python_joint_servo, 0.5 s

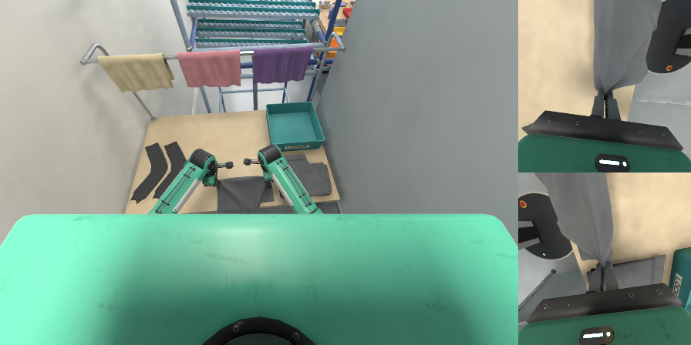R joints 11 -1 -31 91 4 -99 -63, 490 -39 145, 4 0 -100, 100 8 4, 6. L joints 7 22 -28 103 22 -95 120, 470 210 144, 5 0 -100, -100 2 -5, 4. Torso joints 929. Base. Head 0 62. Camera 119 1 900, 47 0 -88, 0 -100 0
right.servo_j([0.198, -0.017, -0.545, 1.594, 0.066, -1.731, -1.099])
right.gripper.move(0.006)
left.servo_j([0.129, 0.385, -0.490, 1.791, 0.377, -1.666, 2.087])
left.gripper.move(0.004)
torso.move(0.929)
base.move(0.000, 0.000, 0.000)
head.move(-0.001, 1.082)

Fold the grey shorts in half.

right.servo_j([0.305, -0.051, -0.521, 1.351, 0.105, -1.640, -1.132])
right.gripper.move(0.004)
left.servo_j([0.230, 0.332, -0.494, 1.561, 0.397, -1.605, 2.014])
left.gripper.move(0.006)
head.move(-0.002, 1.082)
